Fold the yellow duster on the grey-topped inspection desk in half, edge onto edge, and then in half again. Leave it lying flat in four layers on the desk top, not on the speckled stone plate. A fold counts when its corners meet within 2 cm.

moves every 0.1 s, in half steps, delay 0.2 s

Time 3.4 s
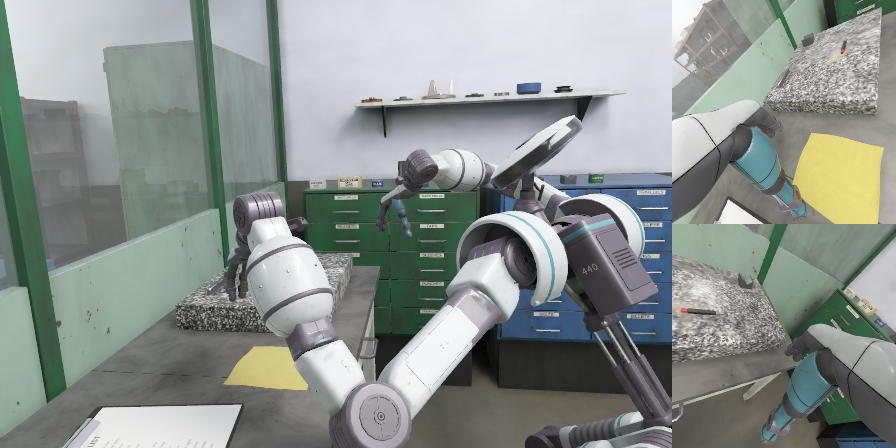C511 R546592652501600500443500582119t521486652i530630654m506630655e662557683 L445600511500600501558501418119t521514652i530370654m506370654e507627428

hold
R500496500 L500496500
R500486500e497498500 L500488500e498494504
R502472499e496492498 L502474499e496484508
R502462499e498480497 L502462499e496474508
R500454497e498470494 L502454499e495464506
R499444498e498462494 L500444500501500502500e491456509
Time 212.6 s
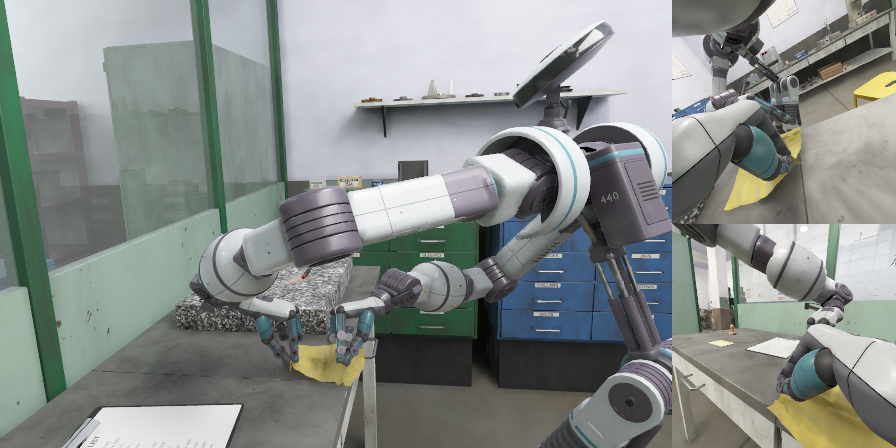C511 R498632499474573437410457487000t521550653i525565655m509556578e619626611 L467631505529595491404529500000t523454654i526435655m509444579e490544438

R498502501502500499500t501504499i501497499m500500506
R492510503503500498500i501496499m500500502 L500508500
R486520505506500495500m500500499 L502516499
R479530505510500493500 L504524499
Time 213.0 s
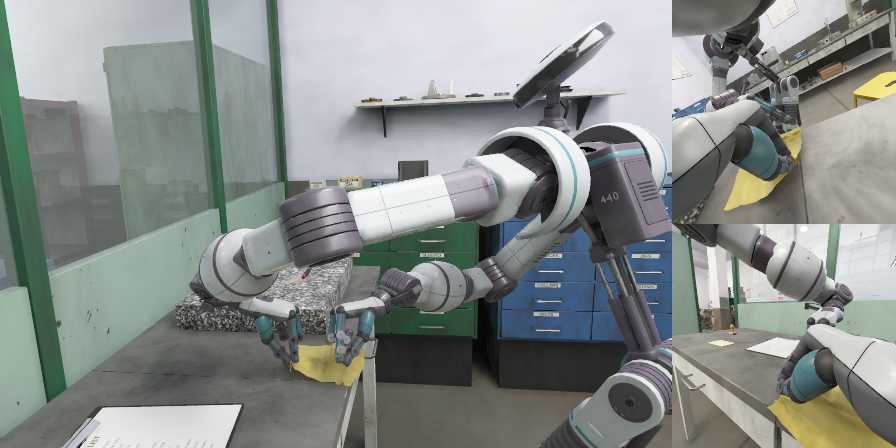C511 R498632499474573437410458487000t521550653i525566656m509555587e619626611 L467631505529595491404529500000t523454654i526435655m509444579e490544438

R477532506513502493500 L506526498
R482530506511504495500 L508526497
R488526504508504497500 L508520497
R494520502506502498500 L507514500
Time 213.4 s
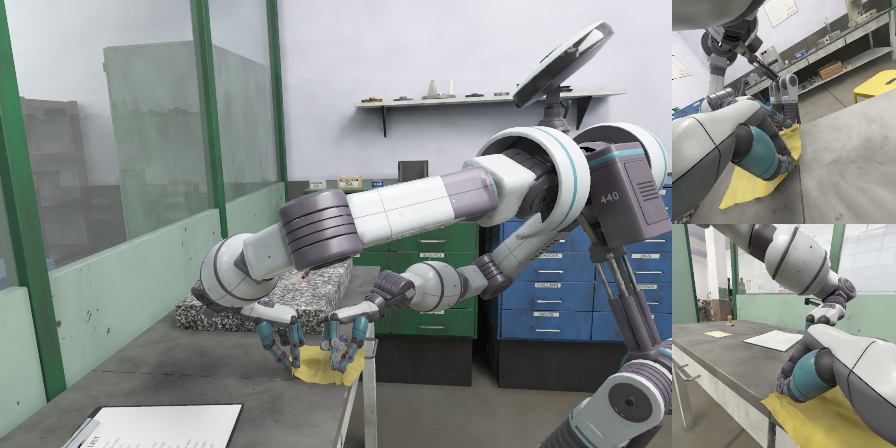C511 R494638500477579443408463485000t521550653i526566656m509555586e615623611 L468636505529595491404529500000t523454654i526435655m509444579e490546438

R498514501t500504499i500496499 L504508499
R504508499t501508497i501491497 L506504498
R509508499t501512496i502486495m500500498 L509502499
R512506496t501512496m500500496 L510500497
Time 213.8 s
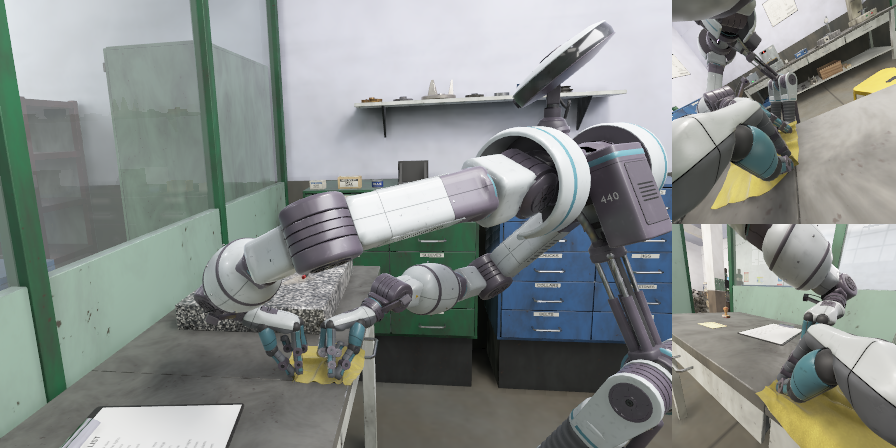C511 R493641501478581445408464485000t522551653i526567656m509555586e614623610 L469638504529595491404529500000t523454654i526435655m509444579e490546438

R512504496i502485495 L510498497
R510500497i501485495m500500496
R506492498t501511497m500501497 L503500500
R506482498
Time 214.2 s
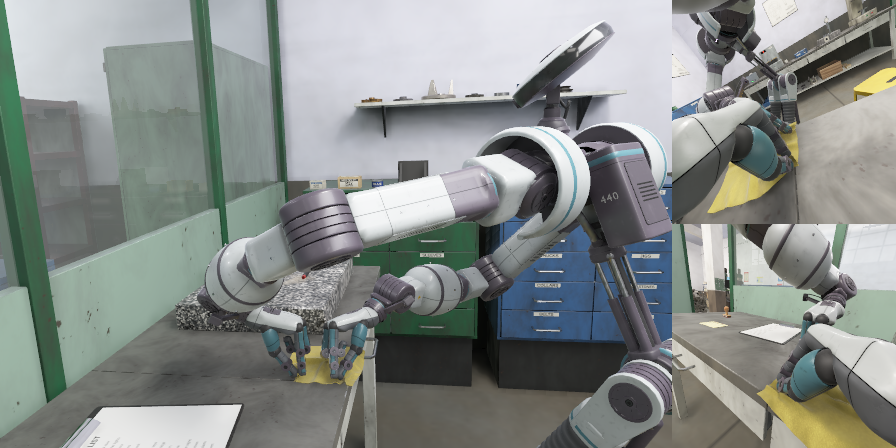C511 R495642500477581445408464485000t521553652i527567656m509555582e616625610 L471638504529595491404529500000t523454654i526435655m509444579e490545437

R506474498
R504480499i502486495m500500499
hold
hold
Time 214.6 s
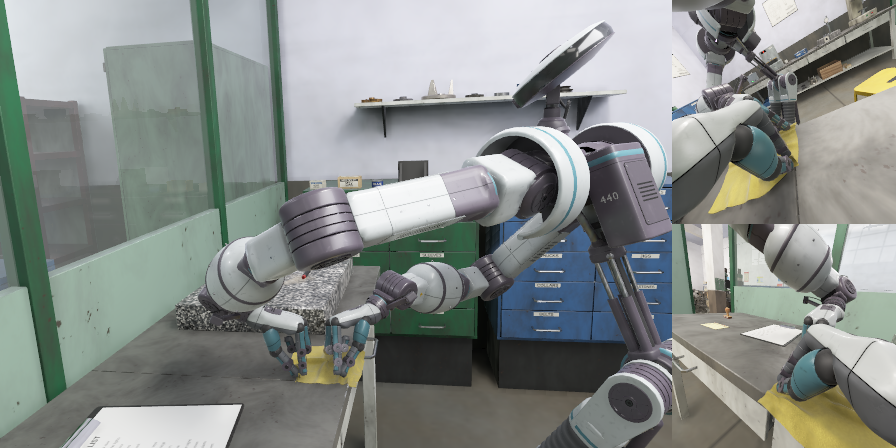C511 R496638500477581446408464485000t521551653i525565655m509556579e616624611 L471639504529595491404529500000t523454654i526435655m509444579e490545437

Rt501501500i500499500m500499504
Rt501500500i500500499m500499508
R504496499498498501500m500499509
R510490500497498502500t500500499i500501500m500500508
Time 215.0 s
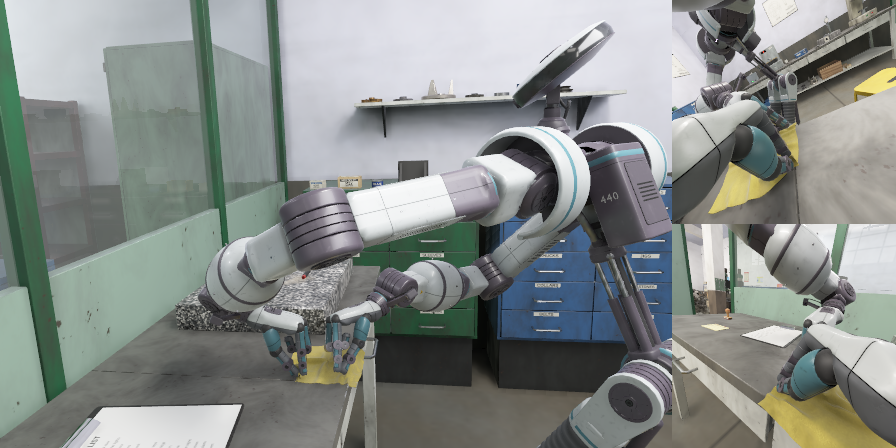C511 R496638500478581446408464485000t520550654i525566655m509554583e615624611 L471639504529595491404529500000t523454654i526435655m509444579e490545437

R516488498494496505500m500500505
R520490498492496506500m500500504
R525496497492494506500i500501500
R528500497489494505500t501503499
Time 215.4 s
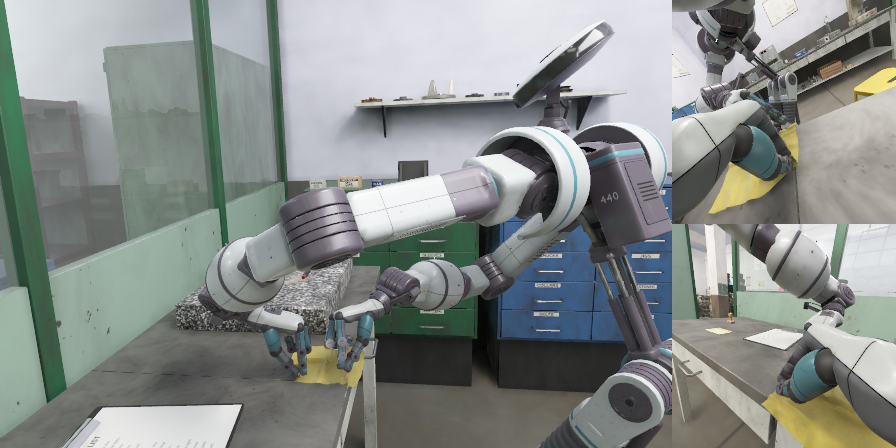C511 R499635500477578442409461484000t520548653i525564655m509554591e618625613 L471639504529595491404529500000t523454654i526435655m509444579e490545437

R526504499489494505500
R523506498487494507500
R520504498489494505500
R519504499491494504500m500500499
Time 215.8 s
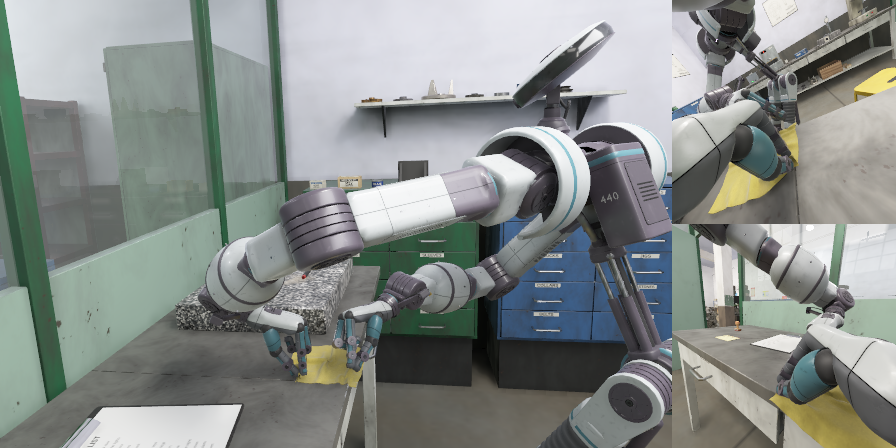C511 R504635499476573436412456484000t520548653i526564655m509554592e623626616 L471639504529595491404529500000t523454654i526435655m509444579e490545437

R513502498491496504500
R509504499492496503500
hold
R503500500498498501500
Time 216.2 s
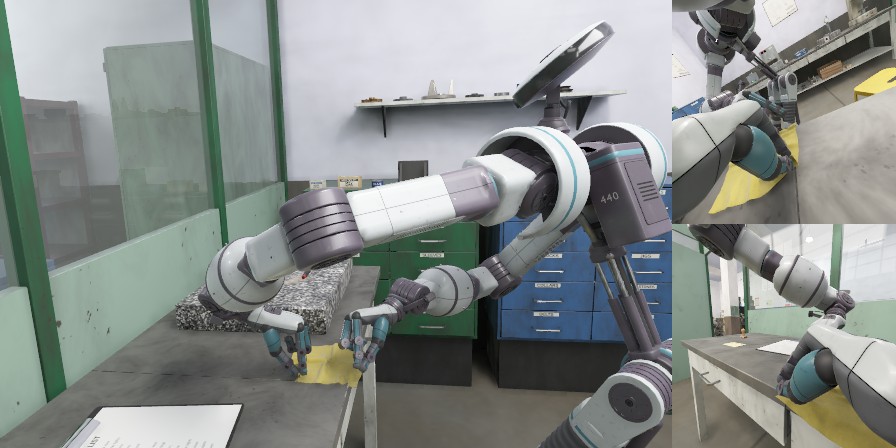C511 R507636498476568431413453484000t520548653i526564655m509554591e625626618 L471639504529595491404529500000t523454654i526435655m509444579e490545437

hold
Rt500503499
hold
hold
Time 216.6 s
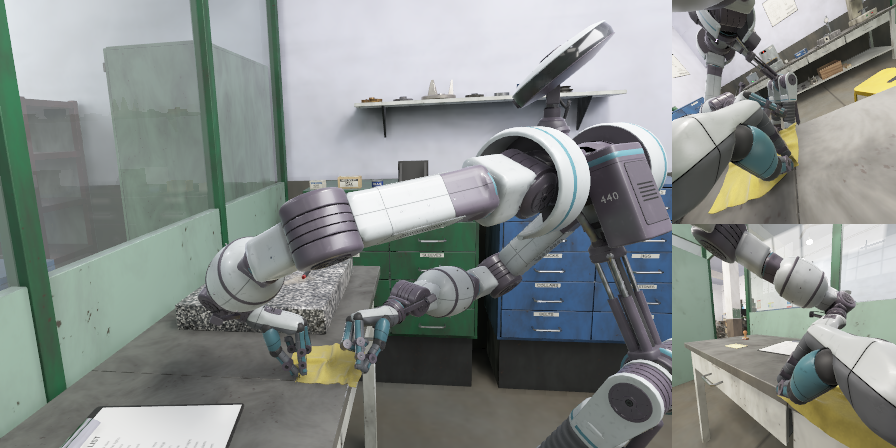C511 R507636498476567430414452483000t520548653i526564655m509554591e625625619 L471639504529595491404529500000t523454654i526435655m509444579e490545437

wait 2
Ri500503501
Rt500503499
Rm500500499
Rt501505498i501497499m500500498
R500502500498500501500t501504499i501497499
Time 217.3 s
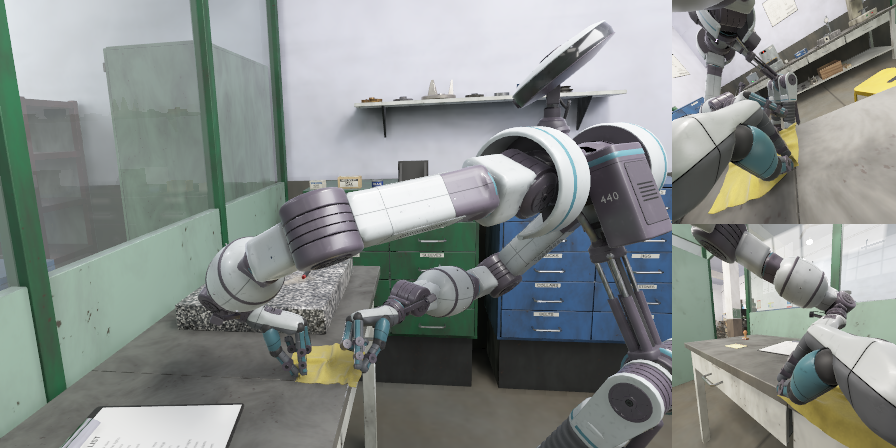C511 R507636498476567430414452483000t520549653i526567656m509554591e625625619 L471639504529595491404529500000t523454654i526435655m509444579e490545437

R500506497497500502500t500492500i499509501m499500500
R501512494496498501500t500476501i498521502m500500502
R500516490t500470501i496528500m500500503
R500520490i496523499
R497526490t501489500i498512498
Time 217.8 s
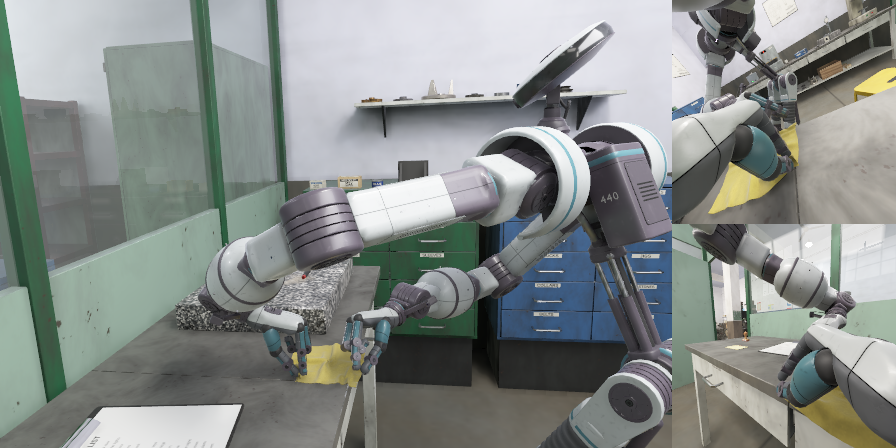C511 R508637497476566428414451484010t520536653i525580657m509554591e625625619 L471639504529595491404529500000t523454654i526435655m509444579e490545437

R493526493t501497500i499503499
R489524495
R486520498t500501500
R483516500
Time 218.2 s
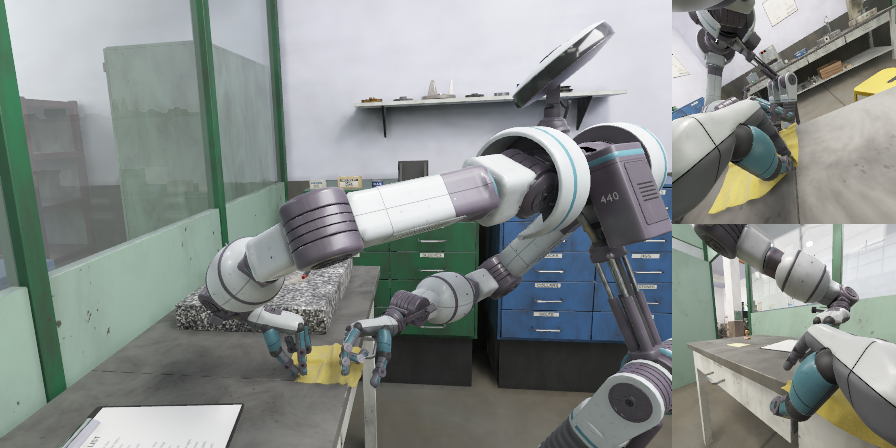C511 R507642496476565428414451484034t521520653i522596655m509554592e624626617 L471639504529595491404529500000t523454654i526435655m509444579e490545437

R483510500
R487508499t500501500i499499499
R493506500
Ri500499500
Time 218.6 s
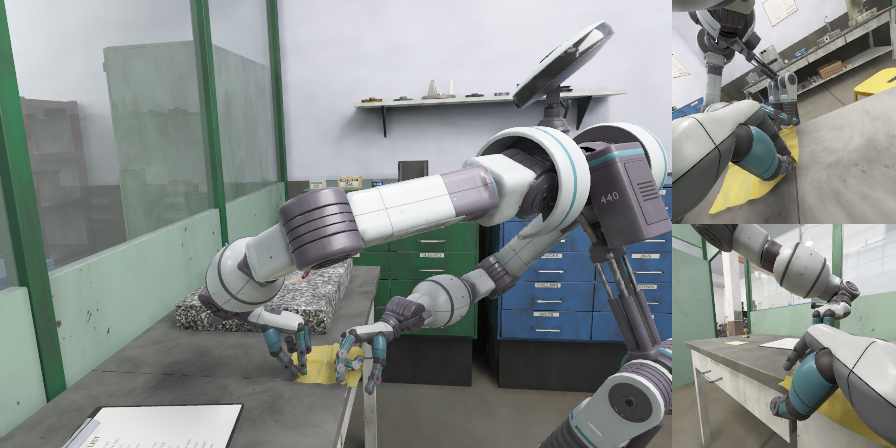C511 R503645495476565428414451484033t521521653i522595655m509554592e622625616 L471639504529595491404529500000t523454654i526435655m509444579e490545437

R498500501
hold
hold
R492498503
R484496504
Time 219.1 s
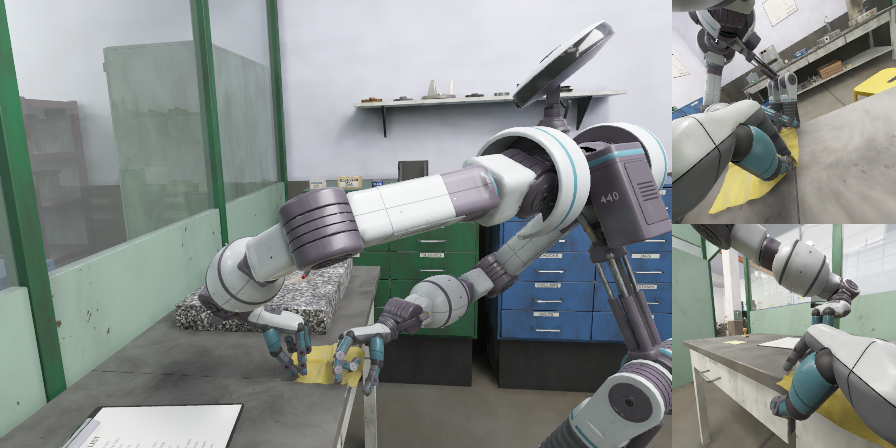C511 R503646495476565428414451484032t521521653i522594655m509554592e621624616 L471639504529595491404529500000t523454654i526435655m509444579e490545437

R477494506
R477494506
R483488507
R491484504
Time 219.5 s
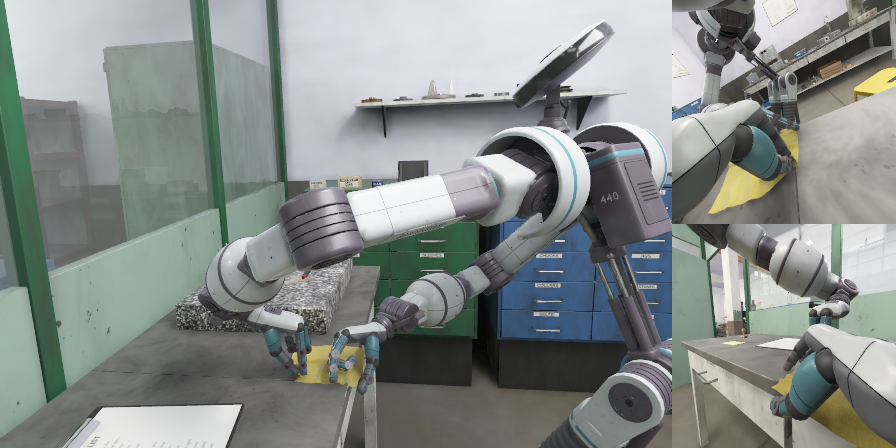C511 R499645496476565428414451484032t521521653i522594655m509554592e619622617 L471639504529595491404529500000t523454654i526435655m509444579e490545437

R495480503
R497480500
R496480501
R496480501
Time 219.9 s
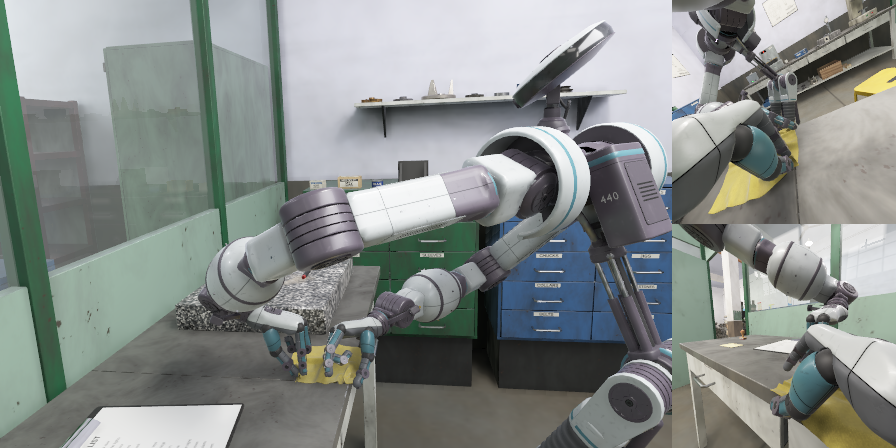C511 R497641497476565428414451484032t521521653i522594655m509554592e616619618 L471639504529595491404529500000t523454654i526435655m509444579e490545437

R494482502
R494488502
R494494502
hold
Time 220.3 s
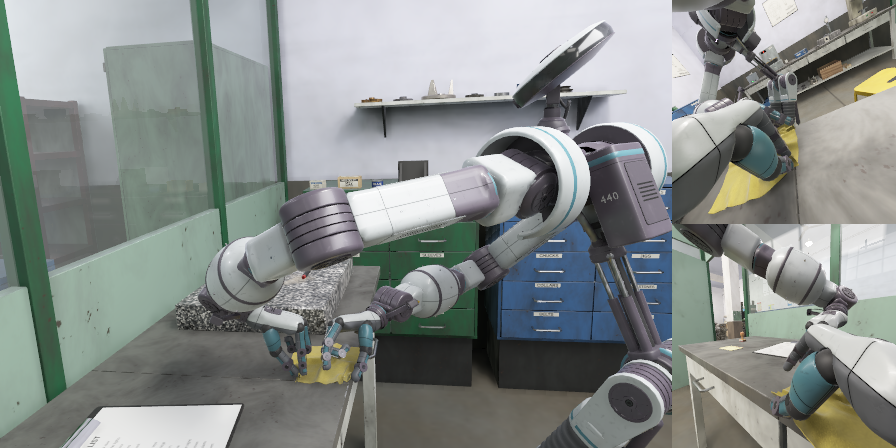C511 R496638498476565428414451484032t521521653i522594655m509554592e615618619 L471639504529595491404529500000t523454654i526435655m509444579e490545437

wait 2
Rt500503500i500495500
Rt500505500i500494500
Ri501494500
Rt500504500i501494500
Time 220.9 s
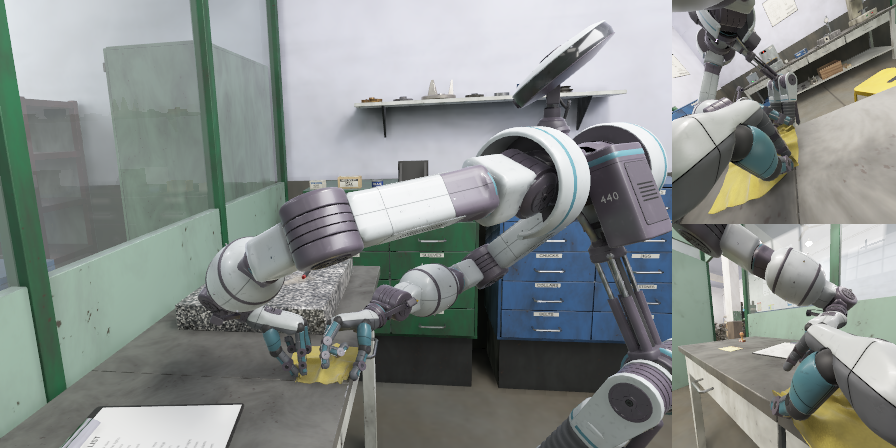C511 R496637498476565428414451484031t521522653i522593655m509554592e614618619 L471639504529595491404529500000t523454654i526435655m509444579e490545437

Rt500504500i501494500
Rt500504500i500494500
Rt500504500i500494500
Rt500505500i501494500
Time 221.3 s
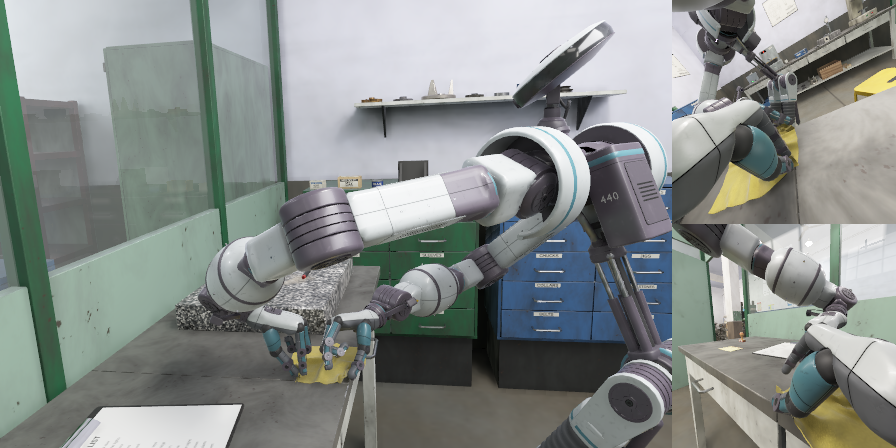C511 R496637498476565428414451484022t521527653i523585655m509554592e614618619 L471639504529595491404529500000t523454654i526435655m509444579e490545437

Rt500505500i501494500
Rt500505500i501494500
Rt500505500i501494500
Rt500505500i501494500
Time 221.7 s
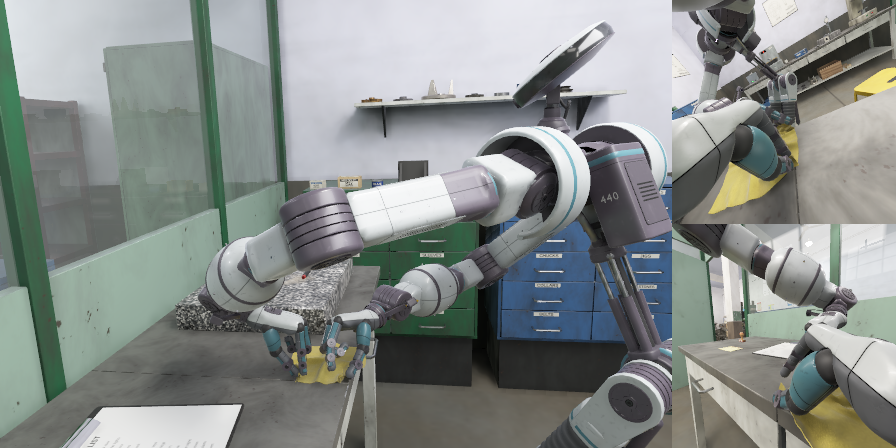C511 R496637498476565428414451484013t521532653i524578655m509554592e614618619 L471639504529595491404529500000t523454654i526435655m509444579e490545437

Rt500505500i501494500
Rt500505500i500494500
Rt499505500i500494500
Rt500506500i501494499
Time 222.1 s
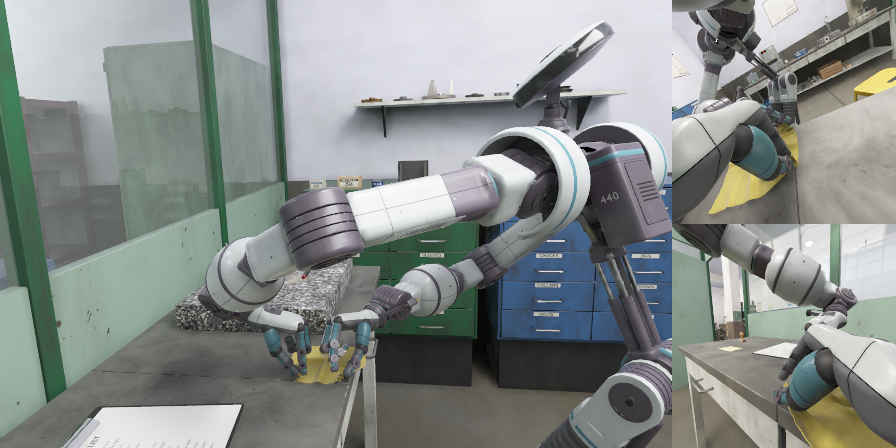C511 R496637498476565428414451484003t522539653i525570655m509554592e614618619 L471639504529595491404529500000t523454654i526435655m509444579e490545437

Rt500506500i501494499
Rt500506500i501495499
R502502499t500506500
R503502500t500506499
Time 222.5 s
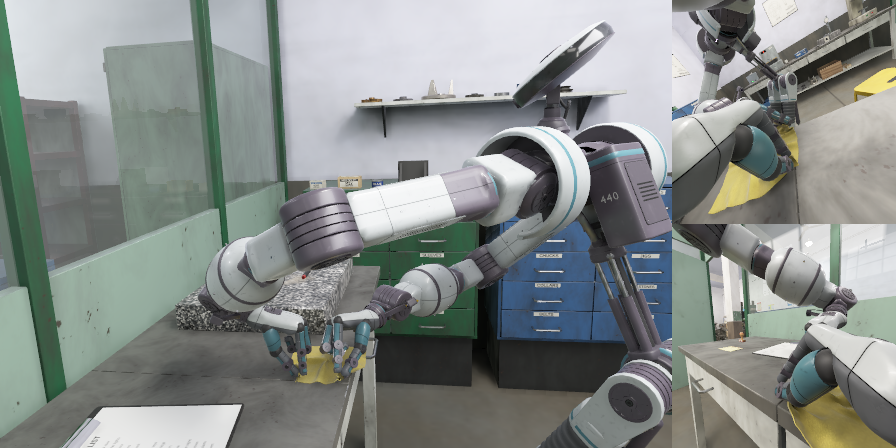C511 R496637498476565428414451484000t522545654i525564655m509554592e614618619 L471639504529595491404529500000t523454654i526435655m509444579e490545437

R506504501t500508499
R506502501t500509499
R506504501t500508499
R504504502t501508497i501494498
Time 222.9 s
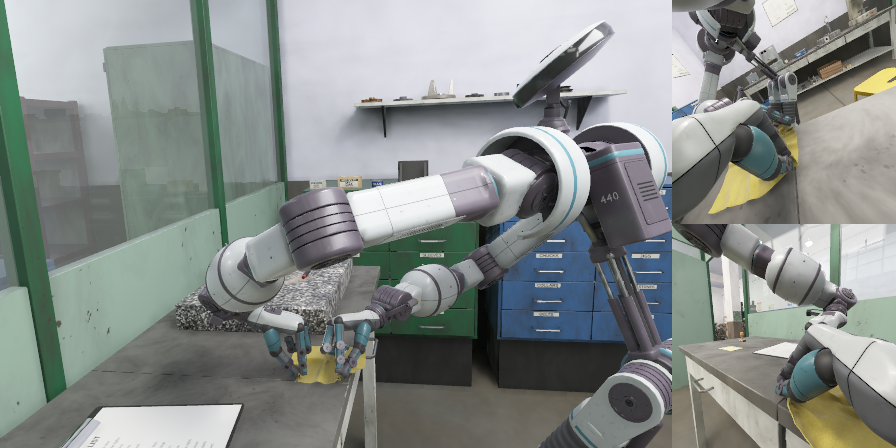C511 R496638498476565428414451484000t521547654i526563655m509554592e615618619 L471639504529595491404529500000t523454654i526435655m509444579e490545437

R506504501t501511496i501489496m500500497
R506502501t502515494i502485494m500499496
R506502501
R504504502m500500496
